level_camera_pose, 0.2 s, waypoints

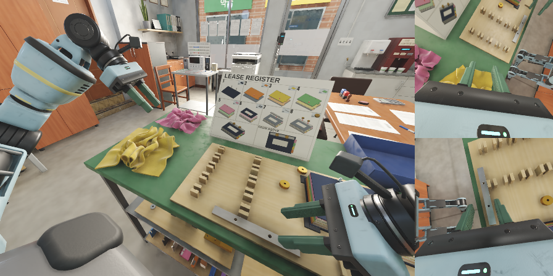R 150 281 117, -55 79 29, 48 1 88, 45. L -167 155 398, 60 79 -12, -19 -1 -98, 36. Base. Head 32 35. Camera 379, 0 57 82, 100 0 0
R538570279445579529548501588045 L458539349560579488481499402036 B500500500 E500500

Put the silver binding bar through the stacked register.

R537570280446579529548501588045 L458539350560579488481499402036 B506515520
